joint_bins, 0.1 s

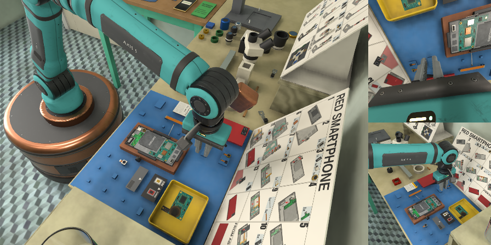R joints 7 23 80 0 77 -100, 878 -95 56, -1 0 -100, -100 -6 1, 14. Camera 1005 -427 639, -30 53 -80, 86 52 2

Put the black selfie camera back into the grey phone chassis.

126 133 122 128 129 130 33
